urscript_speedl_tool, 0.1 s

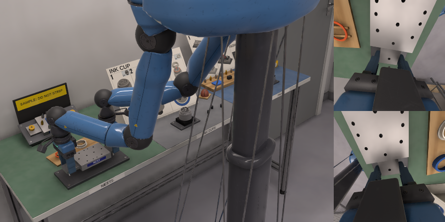R -273 911 1316, 1 100 0, -62 1 78, 52. L -426 911 1193, 0 100 0, 63 0 -78, 52. Base. Camera 968, -2 50 87, 100 5 0

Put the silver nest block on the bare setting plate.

speedl(in_tool([-0.003, 0.000, 0.024, 0.00, 0.00, 0.00]), a=5) # right
rq_move(141) # right
speedl(in_tool([-0.002, 0.001, 0.022, 0.00, 0.00, 0.00]), a=5) # left
rq_move(141) # left
set_base([0.000, 0.000, 0.00])
